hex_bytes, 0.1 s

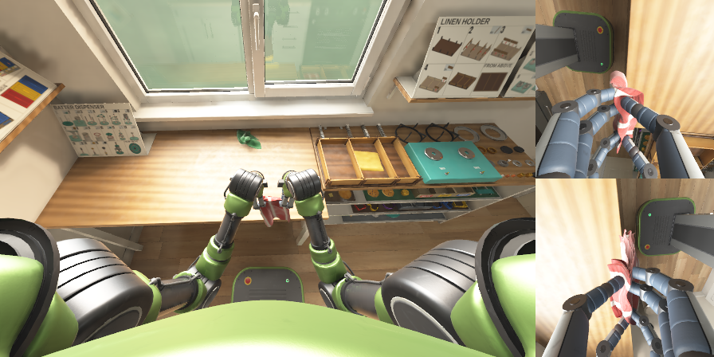R 64 650 304, -14 99 -5, 4 -5 -100, 5, tips 0 -9 143, 12 16 145, -12 10 147. L -27 649 302, 14 99 -5, 1 5 100, 1, tips 0 3 144, 12 -20 145, -12 -10 148. Base. Head 0 58. Camera 1651, 0 85 53, 100 0 0

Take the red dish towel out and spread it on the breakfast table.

80D85F8617E180E7FDFFF8008008008008008008008008008117A2861826800804FFF800800800800800800800800800800800800800800
